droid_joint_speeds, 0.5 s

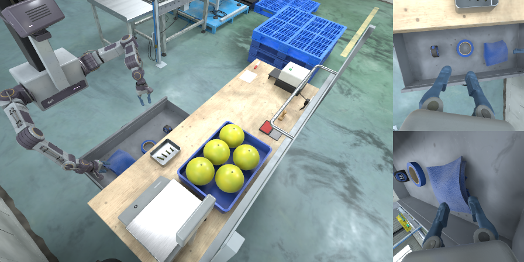R joints 89 15 26 70 -12 -25 -16, 443 -88 831, 5 60 -80, 11 -80 -59, 36. L joints 130 58 61 106 72 -12 -62, 426 294 1097, 33 -12 -94, -35 -94 0, 27. Torso joints 550. Base. Camera 1216 -309 2069, -34 52 -79, 78 63 7

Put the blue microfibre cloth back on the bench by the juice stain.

[-0.22, -0.12, 0.04, -0.27, -0.01, -0.02, 0.02, 0.50, 0.00, 0.00, 0.00, 0.00, 0.00, 0.00, 0.00, 0.63, 0.000, 0.000, 0.000, 0.000]
